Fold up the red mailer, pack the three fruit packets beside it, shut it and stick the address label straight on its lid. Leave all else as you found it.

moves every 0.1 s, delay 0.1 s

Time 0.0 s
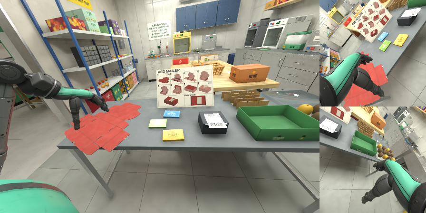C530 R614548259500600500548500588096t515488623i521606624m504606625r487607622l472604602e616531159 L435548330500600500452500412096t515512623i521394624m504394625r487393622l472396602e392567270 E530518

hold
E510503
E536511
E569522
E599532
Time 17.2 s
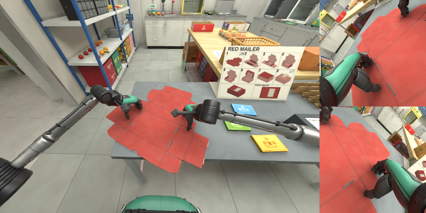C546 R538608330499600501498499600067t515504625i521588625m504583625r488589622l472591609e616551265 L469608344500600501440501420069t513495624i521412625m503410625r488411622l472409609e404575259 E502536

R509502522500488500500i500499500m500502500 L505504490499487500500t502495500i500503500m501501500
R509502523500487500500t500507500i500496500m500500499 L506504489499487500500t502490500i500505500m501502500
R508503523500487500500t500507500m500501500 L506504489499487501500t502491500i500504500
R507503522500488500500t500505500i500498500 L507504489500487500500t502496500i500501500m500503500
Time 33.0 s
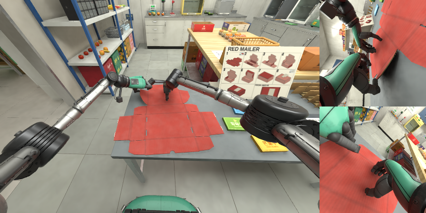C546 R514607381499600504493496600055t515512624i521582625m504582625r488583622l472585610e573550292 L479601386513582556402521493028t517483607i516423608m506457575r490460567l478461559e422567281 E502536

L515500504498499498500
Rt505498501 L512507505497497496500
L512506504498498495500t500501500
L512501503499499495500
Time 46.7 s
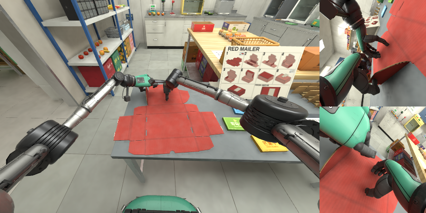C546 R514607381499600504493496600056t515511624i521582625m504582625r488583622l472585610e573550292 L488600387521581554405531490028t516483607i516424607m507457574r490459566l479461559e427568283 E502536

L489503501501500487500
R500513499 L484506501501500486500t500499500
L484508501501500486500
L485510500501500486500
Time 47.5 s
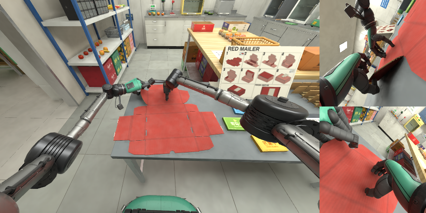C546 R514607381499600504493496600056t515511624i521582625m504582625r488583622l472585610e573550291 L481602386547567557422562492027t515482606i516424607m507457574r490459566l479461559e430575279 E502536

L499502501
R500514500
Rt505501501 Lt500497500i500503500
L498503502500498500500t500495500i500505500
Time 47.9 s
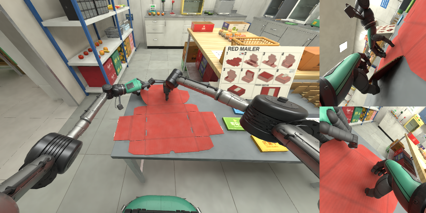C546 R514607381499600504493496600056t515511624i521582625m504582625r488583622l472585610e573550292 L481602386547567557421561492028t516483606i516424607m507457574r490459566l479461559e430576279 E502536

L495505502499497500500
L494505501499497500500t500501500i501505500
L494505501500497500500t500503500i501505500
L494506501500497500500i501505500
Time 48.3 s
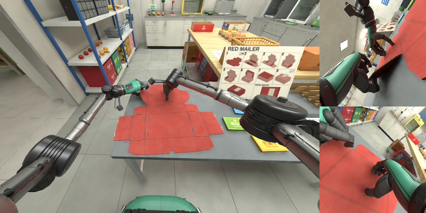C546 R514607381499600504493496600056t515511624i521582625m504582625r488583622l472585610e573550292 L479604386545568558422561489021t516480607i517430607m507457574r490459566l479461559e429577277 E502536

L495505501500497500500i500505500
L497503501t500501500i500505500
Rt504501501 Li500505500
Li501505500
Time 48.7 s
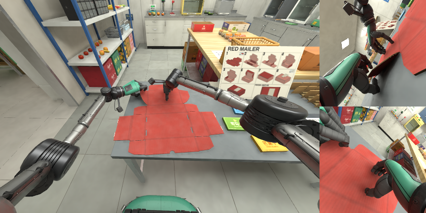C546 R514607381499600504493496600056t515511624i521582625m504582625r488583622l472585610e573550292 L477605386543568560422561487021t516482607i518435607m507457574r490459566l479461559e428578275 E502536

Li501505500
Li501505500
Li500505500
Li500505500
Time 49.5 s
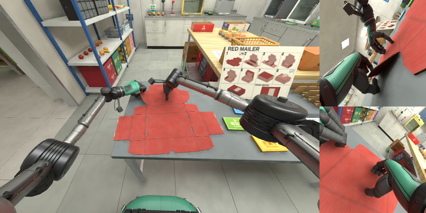C546 R514607381499600504493496600056t515511625i521582625m504582625r488583622l472585610e573550292 L477605386543568560422561487015t516482607i519448608m507457574r490459566l479461559e427578275 E502536

Lt501496500i500501500
Lt501495500
hold
Lt501495500
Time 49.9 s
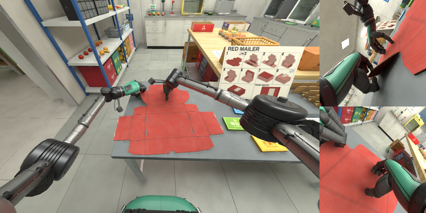C546 R514607381499600504493496600056t515511625i521582625m504582625r488583622l472585610e573550292 L477605386543568560422561487010t517477606i519449608m507457574r490459566l479461559e427578275 E502536

Lt501495500
Rt504502500 Lt500495500
Lt500495500
Lt500495500
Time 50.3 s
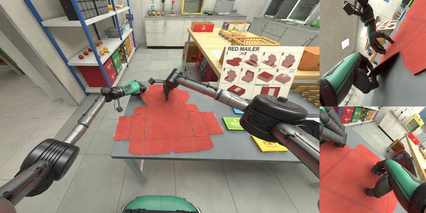C546 R514607381499600504493496600056t515511625i521582625m504582625r488583622l472585610e573550292 L477605386543568560422561487003t518471606i519449607m507457574r490459566l479461559e427578275 E502536

Lt500495500
hold
Lt500492496i501507496m500500499r500500499l500500499
Lt502485491i503514490m500500497r500500497l500500497
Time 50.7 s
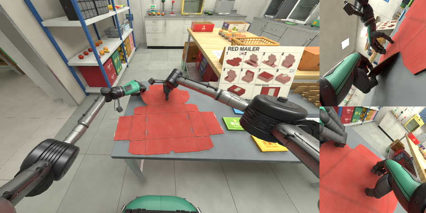C546 R514607381499600504493496600056t515511624i521582625m504582625r488583622l472585610e573550292 L477605386543568560422561487000t518466607i519449608m507457574r490459566l479461559e427578275 E502536

Lt502480487i504519485
L499502502m500500497r500500497
Lt503480487i505519484m500500497r500500497l501499498
Rt504501501 Lm500500497l501499498
Lm500500497r500500497l501499498
R501506496t501503500i500499500r500498500l500499500 Lm500500497l500500498
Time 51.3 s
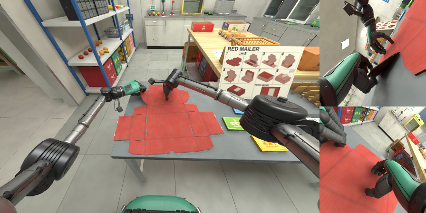C546 R514607381499600504493496600056t515511624i521582625m504582625r488583622l472585610e573550292 L477605386543567560422561487000t518464606i519450607m507457569r490460561l479460556e428578275 E502536

R501490489t501508500i500496500m500498500 Lm500500497r500499497l500500498
R501481479t500499500i500499500m500499500
R501482464501500500500 Li505519485m500500497r500499498l500499498
R502493452t499496500i500501500e532499489
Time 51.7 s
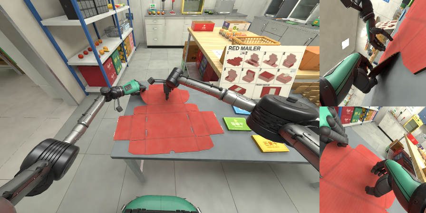C546 R514604377500600505493495600049t516516624i521580625m504581625r488581622l472584610e579549290 L477604386543567560422562487000t518464606i519450607m507456566r490459558l479460553e427578274 E502536

R502498448499500500500e530500488
R502498448498500500500e526501488 Lm500499499r500499499l500499499
R501499448e522502488
R501499448498500499500e519502488
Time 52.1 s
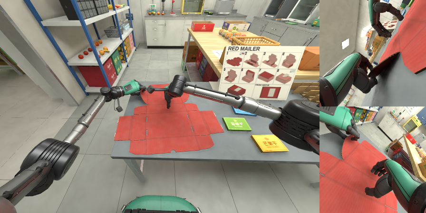C546 R515601355500600505493495600053t515513624i521581625m504581625r488581622l472584610e591550285 L477604386543567560422562487000t518464606i519450607m507456563r490458557l478458551e427578275 E502536

R502498448498500499500e517502489
R502499448497500499500e516502490
R502499448e514502490
R502503458e510503492
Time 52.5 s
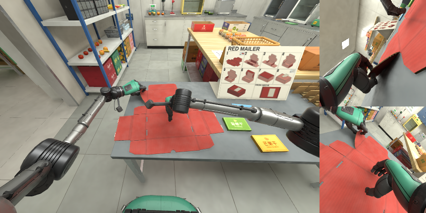C546 R516600336500600504493496600053t515513624i521581625m504581625r488581622l472584610e599551280 L477605386543567560422562487000t518464606i519450607m507455563r490458556l478458551e428578275 E502536

R501513478
R501520494
R500518500
R500512500499500500500
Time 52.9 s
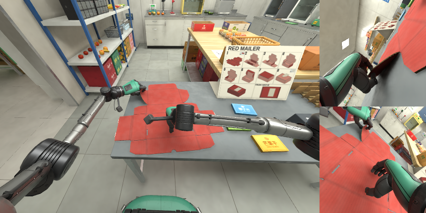C546 R516605322501600502493498600053t515513624i521581625m504581625r488581622l472584610e602553277 L477604386543567560422562487000t518464606i519450607m507455563r490458556l478458551e427578275 E502536

hold
hold
hold
R500503501
R500505501
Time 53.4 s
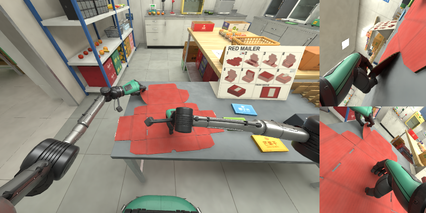C546 R516607322500600501494499600053t515513624i521581625m504581625r488581622l472584610e602554277 L477604386543567560422562487000t518464606i519450607m507455563r490458556l478458551e427578275 E502536

R500508500
R501510499
hold
Rt501501501
hold
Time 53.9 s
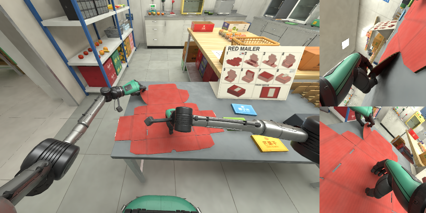C546 R516608322500600501493499600054t514512624i521581625m504581625r488581622l472584610e601555277 L477604386543567560422562487000t518464606i519450607m507455563r490458556l478458551e428578275 E502536

Rt502502501 Li505520484r499499500
hold
R501511500 L501499500499502501500
R501512500 L501494498498506503500
L501489497497510504500
Rt503503500 L500486497497511505500
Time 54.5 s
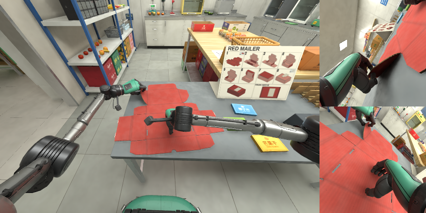C546 R516607322500600500493500600054t514511624i521580625m504581625r488581622l472584610e601554277 L477603385545569557420559491000t518464606i519450608m507455563r489457556l478458551e427577276 E502536

R502511499 L501484496498510506500
Rt504504501 L502482494499507507500
L502480492501504509500e484491499
Rt504505501 L502479491501503510500
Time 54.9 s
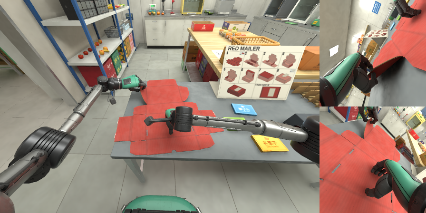C546 R516607322500600501493499600054t514511624i521580625m504581625r488581622l472584610e601555277 L478596383545574550415552500000t519464607i519451608m507455563r489457556l478458551e426571280 E502536

L502478489502503510500
Rt502504500i500499500 L503478487502504510500
Rt501509499i500496500m500498500 L503478485502504511500
Rt501514499i500493500m500497500 L502478483503504511500
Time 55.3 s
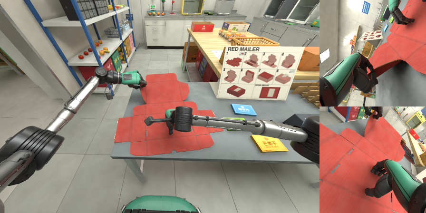C546 R516608322500600500493500600054t514511625i521580625m504581625r488581622l472584610e601555277 L479588378536579550408538507000t519464607i519451608m507455563r489457556l478458551e419568279 E502536

Rt501515499m500497500 L502479482503504509500
Rt501512499i499495500 L503482480502504507500
Rt501509499i499498500 L503485479502504505500
Rt501507500i499500500m500501500 L502487479502504504500
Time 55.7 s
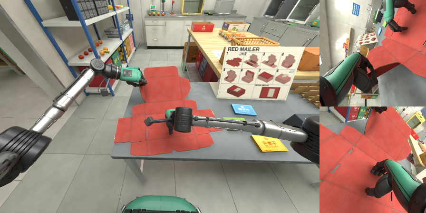C546 R516608322500600501493499600050t514513624i521577625m504578625r488581622l472584610e601555278 L480580370529580552404526513000t519464607i519451608m507455563r489457556l478458551e412565277 E502536

Rt501505500i500501500m500502500 L502488478502503504500t500480486i505519482
Rt502504500 L502490477502503504500
Ri500502500 L502492476503503504500
Rt501503500 L502493476503502505500
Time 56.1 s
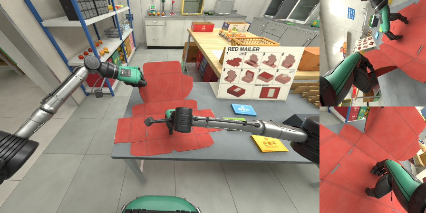C546 R515608322500600501493499600051t514512624i521577625m504579625r488581622l472584610e601555277 L481575360527579555404519519000t519464607i520451608m507455563r489457556l478458551e407564273 E502536

L502495476502502505500
Rt501502500 L501498476502502505500e485494489
R503512500m500501500 L501500476503502505500e484494488
Ri500503500 L501501475503501505500
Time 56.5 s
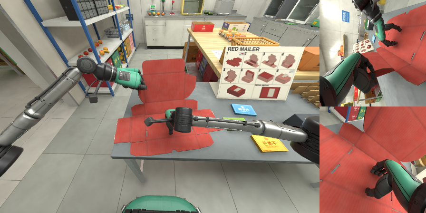C546 R515608322500600501493499600051t514512624i521577625m504579625r488581622l472584610e601555277 L481572350523578559403511523000t518464607i520451608m507455562r489457556l478458551e401563268 E502536

Rt501502501 L501503472503501506500
L502506467503501507500
L502510463504500508500
L501513464504500508500
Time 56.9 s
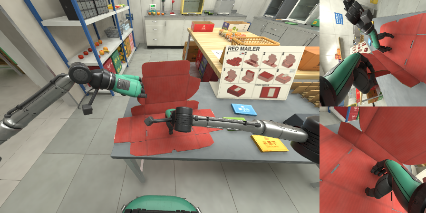C546 R516608322500600501493499600052t515512624i521578625m504580625r488581622l472584610e601555277 L482572337517575564403501525000t514465607i520451607m507455560r489457556l478458551e394560262 E502536

L501513472502500507500t506479485i504518483m499500503
L501509486
hold
Lt509478484i504517484
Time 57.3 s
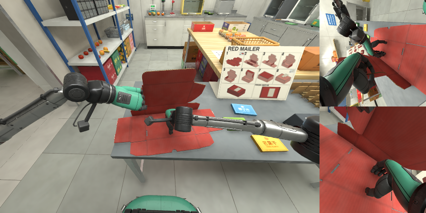C546 R516608322500600501493499600052t514513624i521579625m504580625r488581622l472584610e601555278 L483575327511573568403493524000t512465608i520452607m507454559r489457556l478458551e390558256 E502536

hold
L499502506497499499500
L498499515496500498500
L497497523495500496500
L496495526495500495500
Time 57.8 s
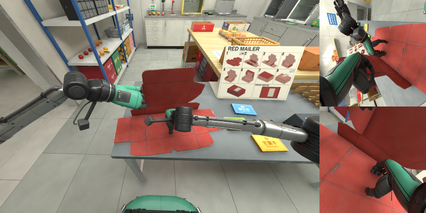C546 R516608322500600501493499600052t514513624i521579625m504580625r488581622l472584610e601555278 L482574329513574567403495524000t512465608i520452607m507454560r489457556l478458551e390559257 E502536

L496495527495500495500t510478484i504517486
L496497530495499495500
L495499532496499495500
L495500532496499495500
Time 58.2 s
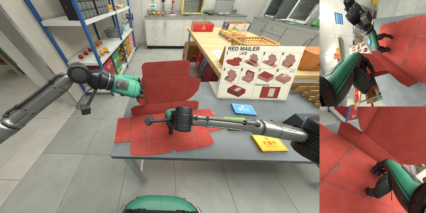C546 R516607322500600500493500600052t514513624i521579625m504580625r488581622l472584610e601555278 L481572338518577562403503525000t512465608i520452606m506455563r489457556l478458551e395560262 E502536

L495502530496498495500
L495504529497498495500t510477483i504516487
L495506528498498496500
L495507527498498496500
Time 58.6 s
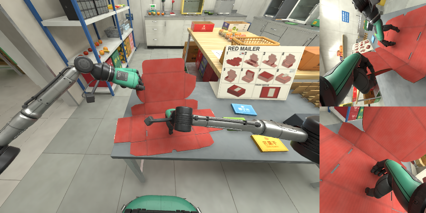C546 R516608322500600500493500600052t515513624i521579625m504580625r488581622l472584610e601555277 L479572350523579557403512523000t514465608i520452606m506455563r489457556l478458551e400562268 E502536

L496507521498498497500
L497504512499498498500i504516489
R502512500
hold
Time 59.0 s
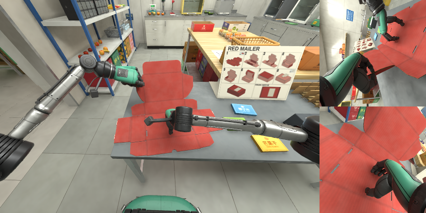C546 R516608322500600500493500600052t515512624i521579625m504580625r488581622l472584610e601555277 L478575360527580554404519520000t516466608i520451606m506455563r489457556l478458551e405564272 E502536

hold
L496501501t504486491i502510494
L494500500500499500500t500499499i500501499
L492500500t500501500i500499500
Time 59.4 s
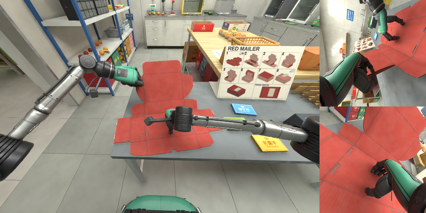C546 R515608322500600500493500600052t515512624i521579625m504580625r488581622l472584610e601555278 L477575360527579554404519520000t517466608i520451607m506455563r489457556l478458551e405564272 E502536

L491499499t500501499
L487495491t500502499i500499501
L482490483t500502499i500499500e480492483
L478488479t500506500i498489500m500500502r500501502l500501501
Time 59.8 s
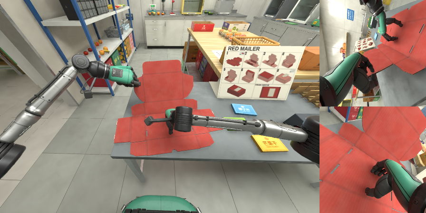C546 R516607322500600500493500600052t514512624i521579625m504580625r488581622l472584610e601555277 L473574358527579555404519519001t517468608i520449607m506455563r489457556l478458551e402563269 E502536

L479489480t500509500i498484500m500502507r500500504l501502505
L488494488t499511499i497481500m500501504r500501504l500502503
Lt499511501i498484500m500501508r501503504l501502505
L500502502t500507499r501503504l501501504
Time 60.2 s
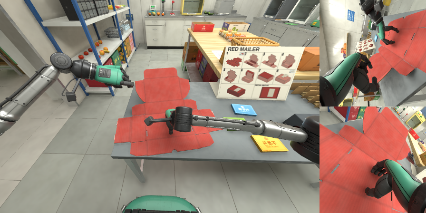C546 R516608322500600500493500600052t514512624i521579625m504580625r488581622l472584610e601555278 L466569350527579555404519519021t516479607i517431607m506456568r490458560l478460554e394560261 E502536

L500501502500500501500t500503499m500500505
Lt500500498i500498500r500500502
Lm500500501r500500502l500500502
Lt500499500
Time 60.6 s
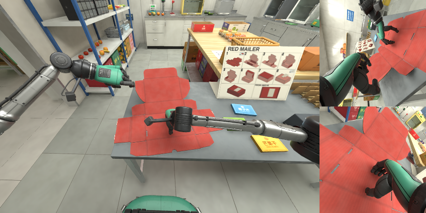C546 R516608322500600500493500600052t514512624i521579625m504580625r488581622l472584610e601555278 L466569350526579555404518519028t516483606i516424607m506456574r490461565l479461559e394560261 E502536

Lt501501504i500497506m500500505r500500502
Lt503509513i500488515m499497521r500502511l501502505
Lt500519516i502478516m498476542r498488541l501499526
Lt496525511i504476509m498452543r496454555l497476546
Lt498520504i505485502m499443528r496435542l492441539
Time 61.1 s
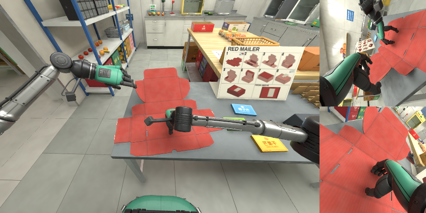C546 R516608322500600500493500600052t514512624i521579625m504580625r488581622l472584610e601555278 L466569350526579555404518519056t517496622i517404624m505445608r489459594l480463577e394560261 E502536

Lt500510501m500466511r499446515l492440517
Lt500504500m500482501r501477500l496459495
Lm500492499r501490498l500487495
R503511500 L499502502499499499500t499501500m500494499l500494496
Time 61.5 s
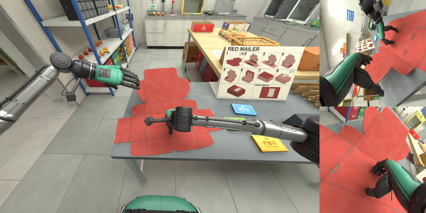C546 R516608322500600500493500600052t514512624i521579625m504580625r488581622l472584610e601555278 L466569350526579555404518519096t515511623i521395624m504398626r488398623l472401605e394560261 E502536

R504507500t501495501i500508501m500507501r500506501l500505499 L496503504495495498500
R505501500t500484501i499515502m500516501r500516501l500514496 L492505507490491496500
R505496501t500479500i500524500m500520502r500521500l500518494 L489506507489489495500
R504492501t499478498m500520500 L489506506489488495500
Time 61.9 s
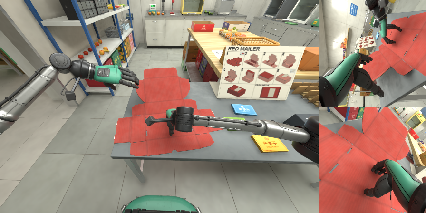C546 R517607322500600500493500600062t516509625i521586626m504587626r488588623l472590608e602554277 L464570351525582551403522511096t515512623i521395624m504394625r487393622l472396602e394560261 E502536

R503488500i500512497m500514499r500511499l500507496 L488505505489488495500
R505487500t500495499i500504499m500506499l500503498 L489504506488488495500
R511491502 L493504506488488494500
R518496505500500499500 L497505507488487494500
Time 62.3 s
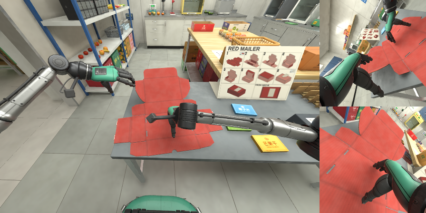C546 R518603322501600502494499600096t515488623i521606624m504607626r488606622l473602604e604553276 L459573353524588541405530490096t515512623i521395624m504393625r488393622l471396602e393559260 E502536

R522499505 L499505506488487495500
R522499505500500499500e515491489 L499504506488487495500
R521499505 L498504506488487494500
R521499505500500499500 L498505507488487494500
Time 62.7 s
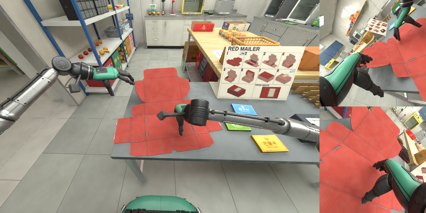C546 R528602324502600502493498600096t515487623i521606624m504607626r488607622l473601604e609550272 L458575355525593527413534463096t515512623i521395624m504393625r488393622l471396602e393559261 E502536

R522499505 L498506507488487495500
R522499505500500499500 L499505506488487495500
R522498505 L498504506488487494500
R522498504500499499500 L497505506488487494500
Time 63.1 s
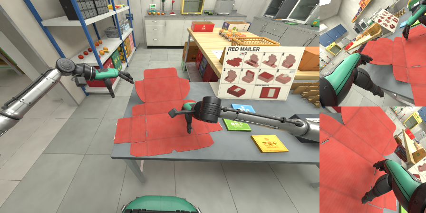C546 R536602326503600502493499600096t515487623i521606624m504607626r488607622l473601604e615548267 L457577357528594516424533444096t515512623i521395624m504393625r488393622l471396602e394559262 E502536

R522498505 L498505506488488495500
R522498505500500499500 L498505506488488495500
R522498505 L498504506488487495500e500497504
R522499505500500498500e509492490 L499505506488487494500e500497504
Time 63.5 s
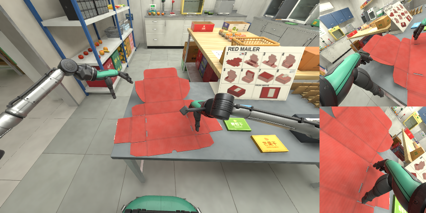C546 R547601329504600501493499600096t515487623i521606624m504607626r488607622l473601604e620545261 L456580360535593504441525424096t515512623i521395624m504393625r488393622l471396602e395559264 E502536

R522499506 L498505506488487494500
R522498506 L498505506488487495500
R521498505500500499500 L498505506488487495500
R521498505 L498505506488487494500
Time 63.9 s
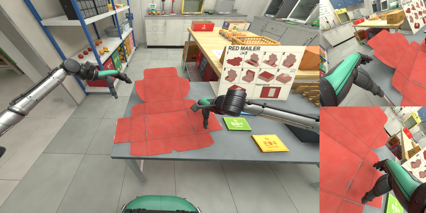C546 R555600331506600502492499600096t515487623i521606624m504607626r488607622l473601604e624542256 L456581362542591495456516411096t515512623i521395624m504393625r488393622l471396602e396558265 E502536

R522498505500500499500 L497505505488487494500
R522498505 L497505505488487495500
R522499505500500499500 L498505505488488495500
R521499505 L498505506488488495500
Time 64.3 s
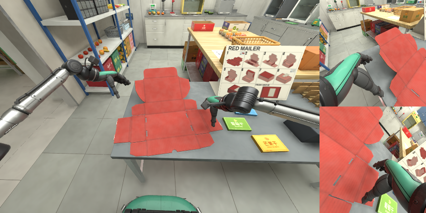C546 R565599334507600501492499600096t515487623i521606624m504607626r488607622l473601604e626540251 L455583364553584488478500403096t515512623i521395624m504393625r488393622l471396602e397558267 E502536

R521498505500500499500 L498506506488487494500
R521498505 L497506505488487494500
R516501503501500499500 L499505504488488495500
R512504501 L500504504488488495500
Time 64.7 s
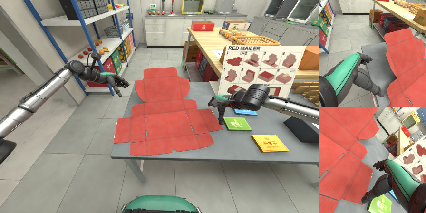C546 R574598336509600502492499600096t515487623i521606624m504607626r488607622l473601604e628538247 L454585366563576484495483402096t515512623i521395624m504393625r488393622l471396602e399558269 E502536

R509506501 L501504504489488495500
R509506501 L501504504489488495500
R508506501 L501504504489488495500
R509505501 L501504504489488495500
